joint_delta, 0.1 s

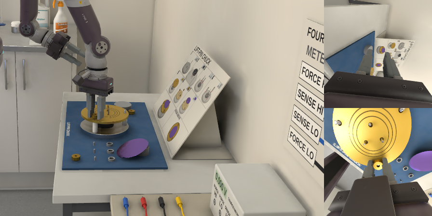R joints -18 34 37 82 0 26 -42, 446 -62 86, 0 0 -100, 87 -49 0, 23. L joints 51 14 66 101 -65 -64 -91, 399 318 161, 86 -23 -45, 44 -11 89, 30. Torso joints 844. Base. Camera 384 -1461 642, 18 92 -35, 98 -16 8

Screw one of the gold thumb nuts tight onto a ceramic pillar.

R500500499501498501802477 L500499500501500500499500 B500500500
